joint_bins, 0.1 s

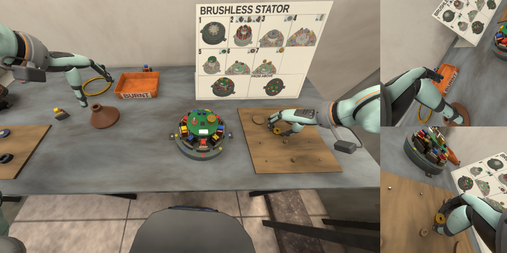R joints 27 84 -5 128 109 -72 17, 448 -267 864, 1 -2 -100, 65 76 -1, 24, tips 13 22 105, 20 58 105, 6 58 105. L joints 55 68 4 129 127 -134 89, 463 267 1004, 0 0 -100, -97 26 0, 81, tips 13 10 103, 18 -89 104, 3 -90 105. Torso joints 138. Base. Head 3 41. Camera 215 5 1230, 54 4 -84, 6 -100 -2

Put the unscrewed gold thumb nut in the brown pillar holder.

130 132 129 129 131 128 131 112 128 128 128 128 128 128 128 128 128 128 128 128 128 128 128 128 255 128 128 128 128 128 128 128 128 128 128 128 128 128 128 128
